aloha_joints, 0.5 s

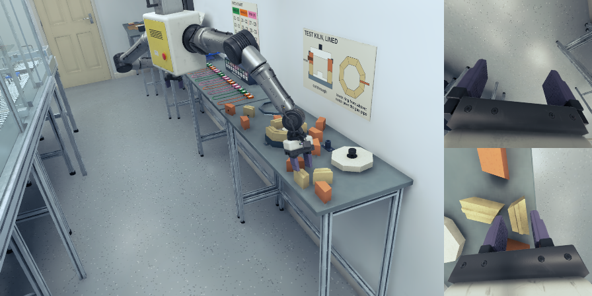R joints 44 103 -117 65 128 -24 -130, 34 -876 932, -7 -30 -95, -97 22 0, 41. L joints -52 44 32 121 52 -81 31, 170 522 882, 0 0 -100, 50 -87 0, 94. Torso joints 446. Base. Camera -732 -1691 1636, 42 77 -48, 84 -53 -12
[-0.910, 0.761, 0.560, 2.107, 0.907, -1.418, 0.547, 1.00, 0.773, 1.792, -2.039, 1.132, 2.231, -0.427, -2.263, 0.43, 0.446, 0.000, 0.000, 0.000]

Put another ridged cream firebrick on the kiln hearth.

[-0.910, 0.761, 0.560, 2.108, 0.907, -1.418, 0.548, 1.00, 0.860, 1.697, -2.221, 1.051, 2.408, -0.374, -2.365, 0.39, 0.446, 0.000, 0.000, 0.000]
